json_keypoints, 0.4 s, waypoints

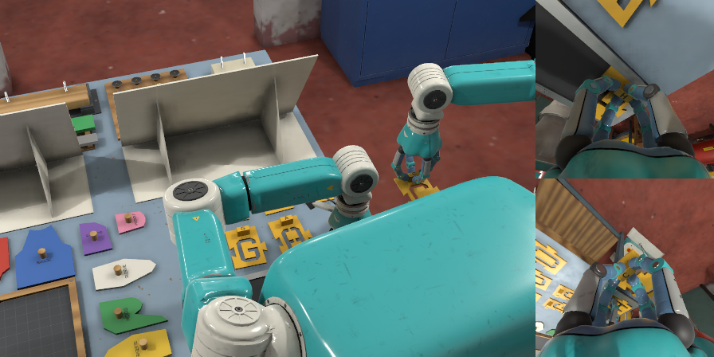R 380 -250 104, 0 0 -100, -99 13 0, 5, tips 0 -7 122, 17 0 122, 0 12 122, -16 0 122. L 307 -66 25, -7 0 -100, 99 -14 -6, 5, tips 0 8 123, 17 0 122, 0 -11 122, -16 0 123. Camera -413 436 1072, 65 -30 -70, -42 -91 -1
{"right": {"points": [380.3, -249.8, 224.2, 392.5, -251.3, 104.1, 367.3, -248.0, 104.2], "thumb": [0.0, -7.2, 122.2], "index": [16.5, 0.0, 122.2], "middle": [0.0, 11.6, 122.5], "ring": [-16.4, 0.0, 122.0]}, "left": {"points": [314.6, -66.1, 145.0, 319.2, -67.8, 24.5, 294.2, -64.2, 26.1], "thumb": [0.0, 8.1, 122.6], "index": [17.1, 0.0, 122.2], "middle": [0.0, -10.6, 122.4], "ring": [-15.8, 0.0, 122.7]}}

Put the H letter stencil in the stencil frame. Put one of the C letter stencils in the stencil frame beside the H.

{"right": {"points": [380.5, -249.9, 224.1, 390.0, -251.1, 104.1, 370.1, -248.5, 104.2], "thumb": [0.0, 13.8, 106.2], "index": [-15.9, 0.0, 98.7], "middle": [0.0, -20.4, 95.5], "ring": [15.1, 0.0, 99.3]}, "left": {"points": [305.8, -65.9, 144.4, 314.8, -68.6, 24.3, 295.0, -65.7, 24.4], "thumb": [0.0, -15.9, 104.4], "index": [-14.9, 2.0, 99.2], "middle": [0.0, 20.4, 95.6], "ring": [17.2, 2.0, 98.7]}}
